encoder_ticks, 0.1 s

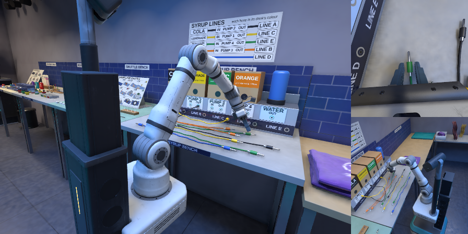R joints 6 25 97 -36 48 82, 639 -159 42, 21 -46 -86, -91 -41 0, 23. Torso joints 331. Base. Camera -331 -458 348, 72 64 -27, 67 -74 4
2117,2330,3152,1640,2592,2980,23,331,0,0,2048

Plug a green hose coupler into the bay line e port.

2116,2343,3165,1626,2572,3002,23,331,0,0,2048
